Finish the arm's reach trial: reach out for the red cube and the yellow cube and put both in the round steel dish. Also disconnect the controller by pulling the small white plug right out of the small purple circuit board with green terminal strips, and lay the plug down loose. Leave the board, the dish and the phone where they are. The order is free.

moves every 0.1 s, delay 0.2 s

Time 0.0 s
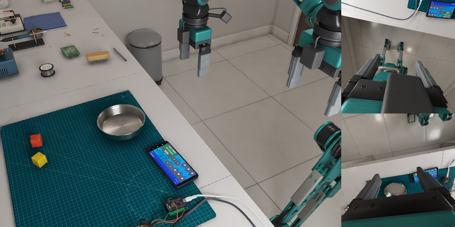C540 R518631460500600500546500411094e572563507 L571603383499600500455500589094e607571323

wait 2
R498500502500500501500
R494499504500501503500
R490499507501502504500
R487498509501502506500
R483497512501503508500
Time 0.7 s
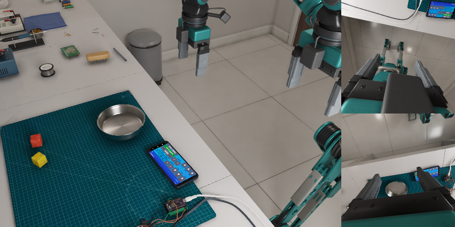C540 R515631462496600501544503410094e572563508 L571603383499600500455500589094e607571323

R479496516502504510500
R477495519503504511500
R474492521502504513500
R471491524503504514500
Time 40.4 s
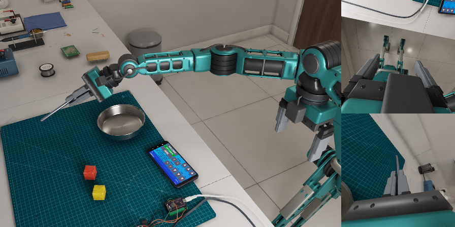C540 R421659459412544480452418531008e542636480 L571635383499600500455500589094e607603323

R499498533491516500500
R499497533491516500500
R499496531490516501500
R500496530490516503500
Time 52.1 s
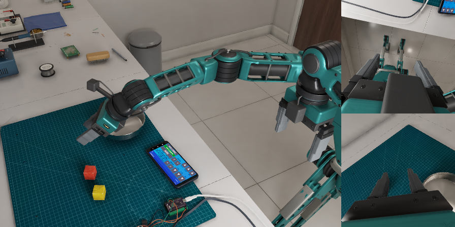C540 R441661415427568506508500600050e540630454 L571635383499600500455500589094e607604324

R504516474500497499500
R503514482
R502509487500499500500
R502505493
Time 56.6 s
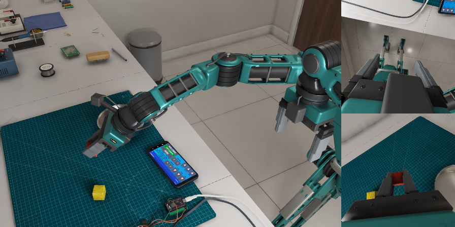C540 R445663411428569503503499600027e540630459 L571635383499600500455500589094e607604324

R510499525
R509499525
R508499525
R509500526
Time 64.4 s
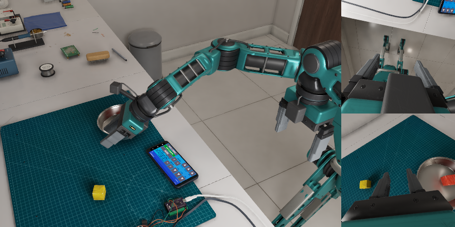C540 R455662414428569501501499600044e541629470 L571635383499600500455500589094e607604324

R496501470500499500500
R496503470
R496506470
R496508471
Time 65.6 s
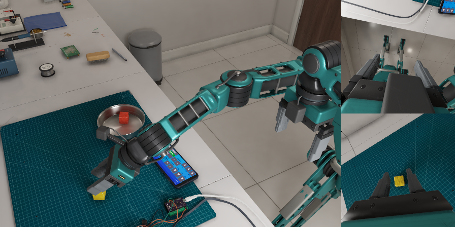C540 R451669383428569501500499600044e544633434 L571635383499600500455500589094e607604324

R500500500
hold
R500501500
R500503500
R500505500
R500507501
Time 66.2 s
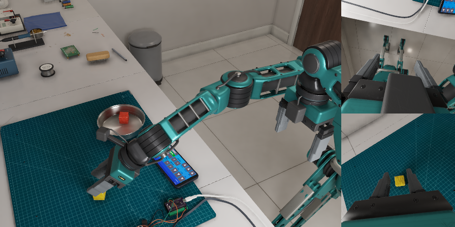C540 R451670383428569501500499600044e544634434 L571635383499600500455500589094e607604323

R500509501500501500500
R500510500
R500510499
R500509501
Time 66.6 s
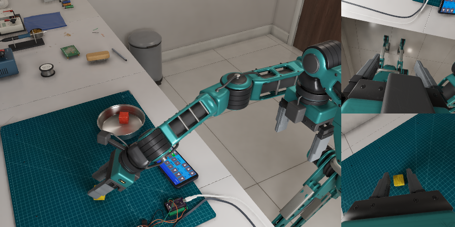C540 R451674384428569501501499600044e544635434 L571635383499600500455500589094e607604323

R500508500
R500507500
R500505500
R500503501500501500500
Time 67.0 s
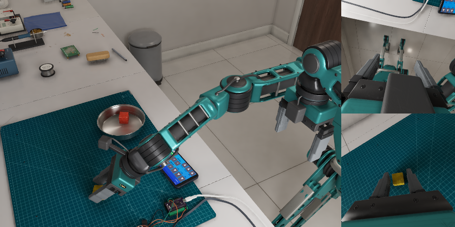C540 R451677384428569501501499600044e545637433 L571635383499600500455500589094e607604323

hold
hold
R500501500
hold
hold
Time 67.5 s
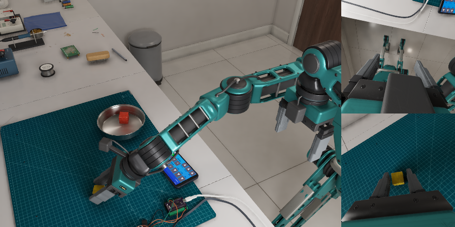C540 R451678384428569502502499600044e545638433 L571635383499600500455500589094e607604323

hold
R500499500500500500476
hold
R500500500
hold
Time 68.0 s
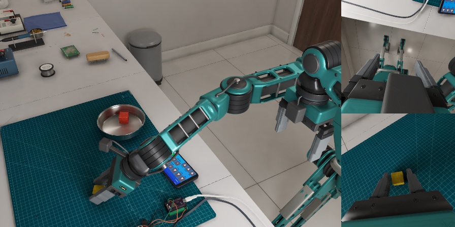C540 R451678384428569502502499600041e545638433 L571635383499600500455500589094e607604323

hold
hold
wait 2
R500497501500500500490
R500492502
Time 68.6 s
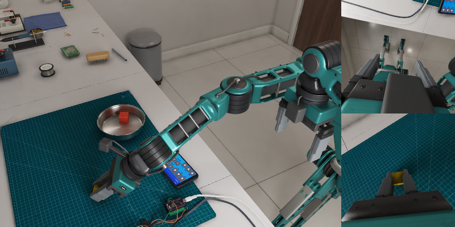C540 R451678384428569502502499600028e545638433 L571635383499600500455500589094e607604323

R501487505
R501483508
R501481512
R502480517
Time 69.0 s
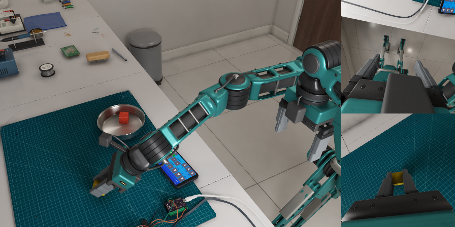C540 R452673386428569502502499600027e543635437 L571635383499600500455500589094e607604323

R502481520
R503485521
R504487523
R505490525
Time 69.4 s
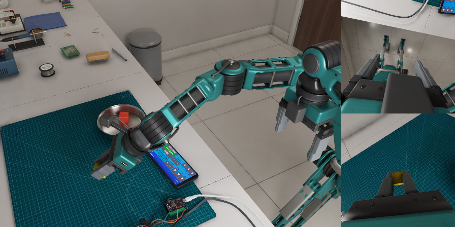C540 R453665394428569502502499600027e541631449 L571635383499600500455500589094e607604323

R505494526
R505498526
R505500527
R505500527
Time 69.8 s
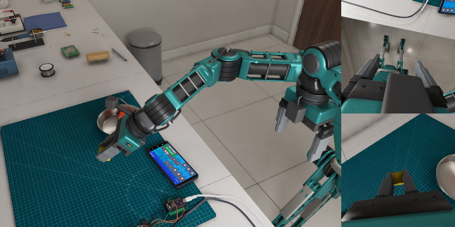C540 R455662406428569502502499600027e540629463 L571635383499600500455500589094e607604323

R504500527
R504500528
R504500527
R504501527500501499500
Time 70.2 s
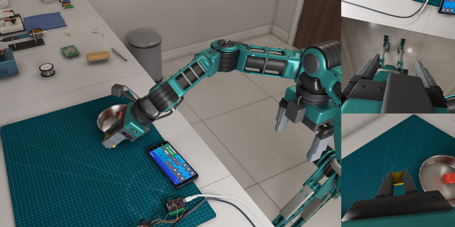C540 R457662418428569502502499600027e541630475 L571635383499600500455500589094e607604323

R504501527
R504501527
R504502526
R503504525
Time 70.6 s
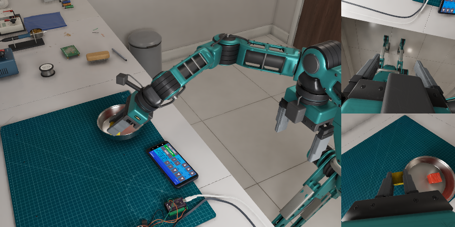C540 R459662430428570502503499600027e544630486 L571635383499600500455500589094e607604323

R503507521
R502509516e506500512
R501508511
R501505507
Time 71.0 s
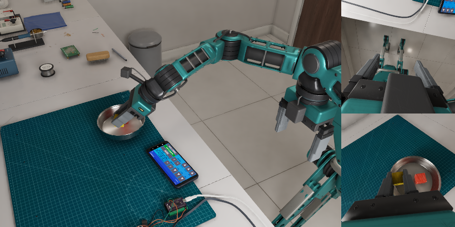C540 R460665440428570502503499600027e548631494 L571635383499600500455500589094e607604324

R501504504
hold
R500500500
hold
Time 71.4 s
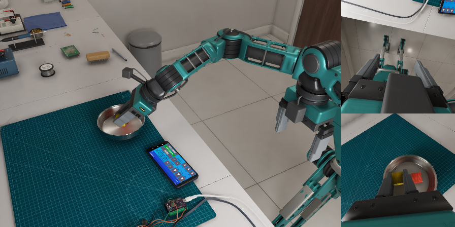C540 R460667442428570503503499600027e548632495 L571635383499600500455500589094e607604324

R500500500
R500502500
R500505500
R500506500
R500506500
R500505500
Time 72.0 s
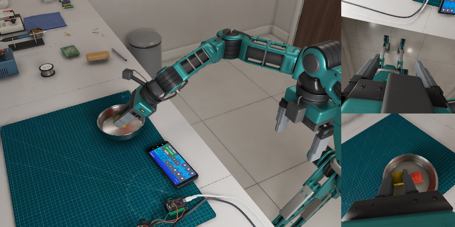C540 R460668442428570502503499600027e548632495 L571635383499600500455500589094e607604324

R500505500
R500506500
R500506501
R500506501
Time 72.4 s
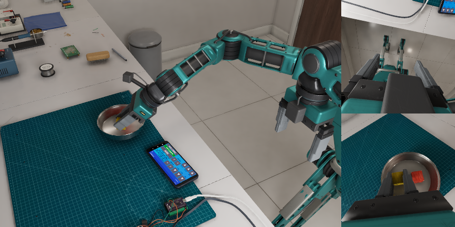C540 R460671442428570503503499600027e548633495 L571635383499600500455500589094e607604324

R500506500
R500505500
R500503500
R500503500
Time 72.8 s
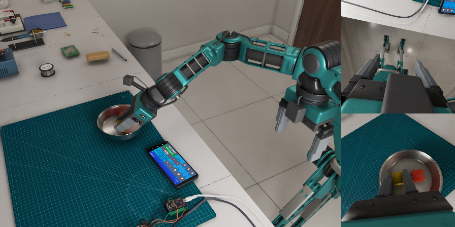C540 R460673442428570502503499600027e548634496 L571635383499600500455500589094e607604324

hold
R500502500
hold
R500501500
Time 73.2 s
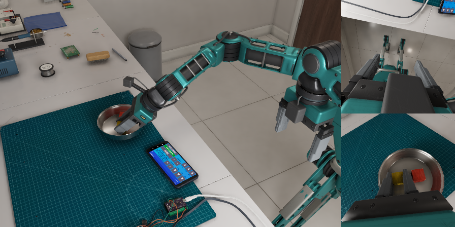C540 R460674442428570502503499600027e548635496 L571635383499600500455500589094e607604324

R500501500
R500501500
R500501500
R500502500
hold
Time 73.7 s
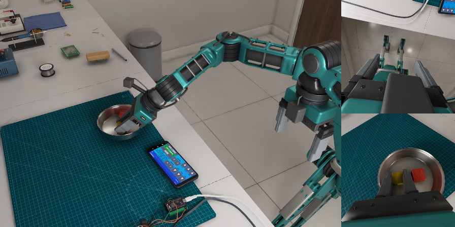C540 R460675442428569503503499600027e548635496 L572635383499600500455500589094e607604324

R500500500
R500502500
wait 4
R500502500500500500515
R500503501500500500509
hold
R500500500
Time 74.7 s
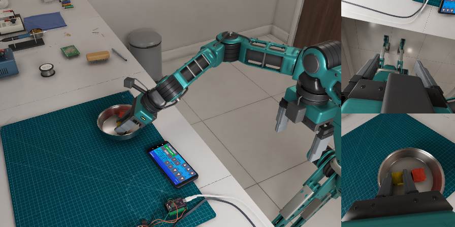C540 R460675442428569503503499600034e549635496 L571635383499600500455500589094e607604324

hold
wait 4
R500499500
hold
hold
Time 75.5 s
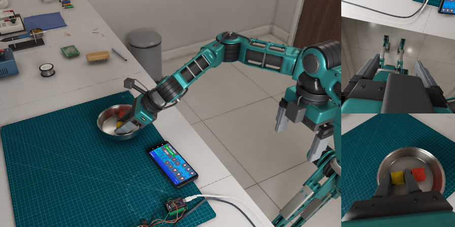C540 R460675442428569503503499600036e549635496 L571635383499600500455500589094e607604324

R500499500 L500500500500500500460
R500496500 L499502500500500500460
R500493500 L497504500500500501460e502496500
R500489501 L496504500499500501460e504493500
R501485500 L495503499499500501460e503493501
